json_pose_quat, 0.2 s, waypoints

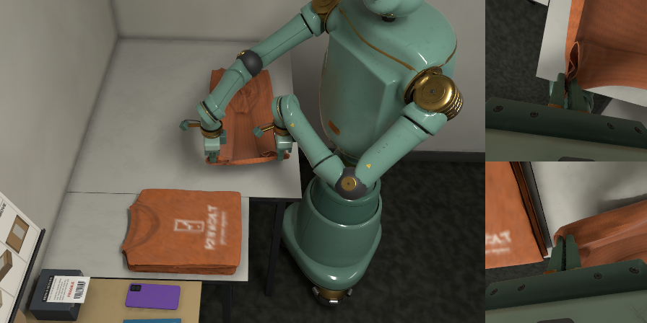R 535 -115 133, 0 0 -100, -41 -91 0, 3. L 335 -23 134, 1 0 -100, -41 -91 0, 7. Base. Camera 927 794 1255, -32 -57 -76, -88 47 2
{"right": {"position": [0.535, -0.115, 0.133], "rotation": [0.002, 0.978, -0.209, 0.000], "gripper": 0.003}, "left": {"position": [0.335, -0.023, 0.134], "rotation": [0.001, -0.978, 0.207, -0.003], "gripper": 0.007}, "base": [0.000, 0.000, 0.000]}

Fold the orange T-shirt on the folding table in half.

{"right": {"position": [0.545, -0.092, 0.153], "rotation": [0.001, 0.978, -0.209, 0.001], "gripper": 0.000}, "left": {"position": [0.347, -0.001, 0.153], "rotation": [0.001, -0.978, 0.207, 0.000]}}
